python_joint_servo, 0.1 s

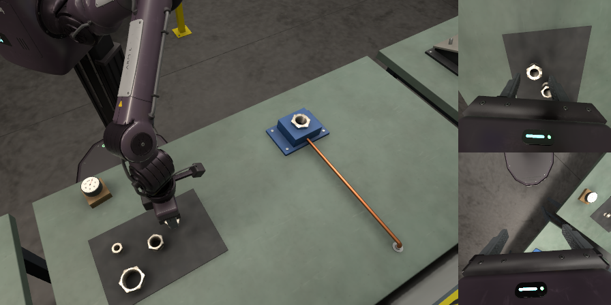R joints 147 8 -102 94 -84 56 173, 376 24 1197, 0 0 -100, 0 100 0, 110. L joints -10 126 -25 102 -48 27 58, 362 546 925, -1 0 -100, 76 65 -1, 57. Torso joints 700. Base. Camera 598 790 1642, -52 -20 -83, -35 94 0
right.servo_j([2.566, 0.140, -1.785, 1.640, -1.463, 0.974, 3.015])
right.gripper.move(0.110)
left.servo_j([-0.169, 2.192, -0.428, 1.779, -0.845, 0.477, 1.007])
left.gripper.move(0.057)
torso.move(0.700)
base.move(0.000, 0.000, 0.000)

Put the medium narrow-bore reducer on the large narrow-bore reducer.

right.servo_j([2.566, 0.140, -1.786, 1.640, -1.463, 0.975, 3.014])
left.servo_j([-0.168, 2.165, -0.419, 1.773, -0.858, 0.456, 1.085])
